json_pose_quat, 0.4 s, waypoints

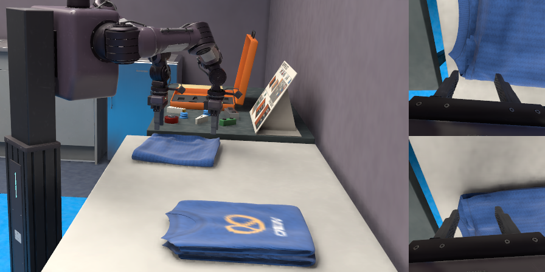R 610 -57 870, 0 0 -100, -75 -66 0, 66. L 468 114 870, 0 0 -100, -75 -66 0, 66. Base. Camera -813 -1567 1387, 65 72 -26, 75 -66 4
{"right": {"position": [0.610, -0.057, 0.870], "rotation": [0.001, 0.911, -0.413, -0.001], "gripper": 0.066}, "left": {"position": [0.468, 0.114, 0.870], "rotation": [0.001, 0.911, -0.412, -0.001], "gripper": 0.066}, "base": [0.000, 0.000, 0.000]}

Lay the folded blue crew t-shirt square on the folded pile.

{"right": {"position": [0.608, -0.058, 0.827]}, "left": {"position": [0.464, 0.114, 0.825], "rotation": [0.036, 0.911, -0.412, -0.008]}}
